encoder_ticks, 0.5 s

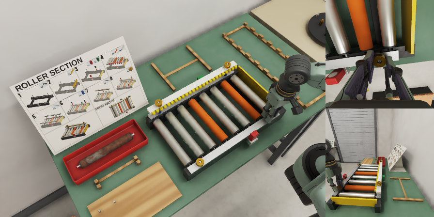R joints 104 109 -66 138 120 -91 48, 475 -133 943, 0 0 -100, -15 -99 0, 26. Torso joints 617. Base. Camera 236 486 1815, 46 -29 -84, -55 -84 -2
3229,3284,1298,3623,3415,1010,2590,26,617,0,0,2048

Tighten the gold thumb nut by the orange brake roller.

3233,3294,1296,3624,3416,1020,3249,16,617,0,0,2048
